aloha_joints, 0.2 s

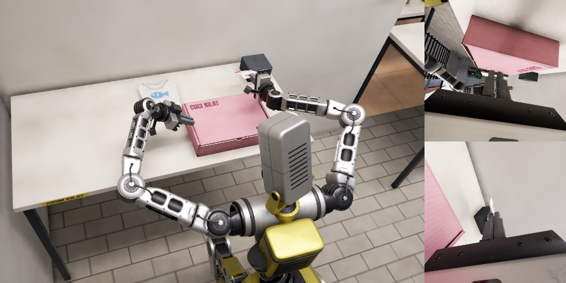R joints 126 29 -116 96 -137 54 0, 642 -110 161, 97 4 -26, 26 1 97, 0. L joints 115 60 -96 83 -31 78 -60, 471 204 133, 5 -83 -56, 100 6 -1, 6. Torso joints 142. Base. Camera -459 495 1196, 59 -25 -77, -28 -95 9
[1.999, 1.044, -1.671, 1.445, -0.537, 1.370, -1.045, 0.06, 2.207, 0.501, -2.030, 1.672, -2.393, 0.941, 0.004, 0.00, 0.142, 0.000, 0.000, 0.000]

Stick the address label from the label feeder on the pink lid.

[2.064, 0.959, -1.711, 1.413, -0.609, 1.407, -0.979, 0.07, 2.237, 0.471, -2.024, 1.752, -2.388, 1.020, 0.068, 0.00, 0.142, 0.000, 0.000, 0.000]
